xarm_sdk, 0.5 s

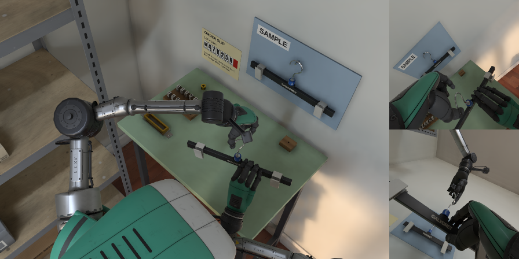R 503 -18 170, 100 4 3, -3 6 100, 18, tips 14 20 125, 22 54 126, 4 54 126, -13 54 122, -27 50 109. L 506 14 279, 0 0 -100, -92 38 0, 33, tips 15 -14 125, 15 -80 126, 6 -43 75, -10 -40 66, -22 -39 60. Base. Camera -115 -176 1144, 54 29 -79, 48 -88 0
right.set_servo_cartesian([503.1, -17.6, 169.5, 88.3, 3.6, 92.0])
right.set_gripper_position(164)
right.move_thumb(14.2, 20.5, 124.7)
right.move_index(21.8, 53.7, 126.3)
right.move_middle(3.7, 54.3, 125.8)
right.move_ring(-13.1, 54.2, 122.0)
right.move_little(-27.0, 50.2, 108.8)
left.set_servo_cartesian([505.7, 13.9, 279.2, 179.8, -0.2, -112.5])
left.set_gripper_position(292)
left.move_thumb(15.1, -13.8, 124.6)
left.move_index(15.3, -80.2, 125.7)
left.move_middle(6.3, -43.3, 74.5)
left.move_ring(-9.8, -40.3, 66.0)
left.move_little(-21.6, -39.1, 59.9)
base.move(0.0, 0.0, 0.0)

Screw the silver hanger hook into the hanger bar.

right.set_servo_cartesian([503.2, -18.1, 169.0, 88.4, 3.6, 91.9])
right.set_gripper_position(31)
right.move_thumb(16.8, 50.4, 116.3)
right.move_index(20.2, 39.0, 120.1)
right.move_middle(3.6, 49.0, 123.0)
right.move_ring(-12.7, 52.6, 121.7)
right.move_little(-26.3, 49.4, 108.1)
left.set_servo_cartesian([506.4, 14.2, 279.1, 180.3, -0.4, -42.8])
left.set_gripper_position(267)
left.move_thumb(15.1, -17.8, 124.6)
left.move_index(15.3, -78.2, 125.7)
left.move_middle(6.3, -43.3, 74.6)
left.move_little(-21.4, -39.1, 60.0)
base.move(0.1, 0.1, 0.0)
